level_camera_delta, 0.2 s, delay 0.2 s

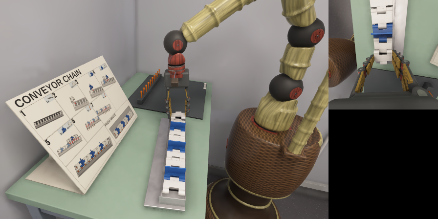R 85 409 682, 14 99 -1, -99 14 9, 57. Camera 485, 3 51 86, 100 -6 0

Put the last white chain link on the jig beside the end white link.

R502505499501500513487
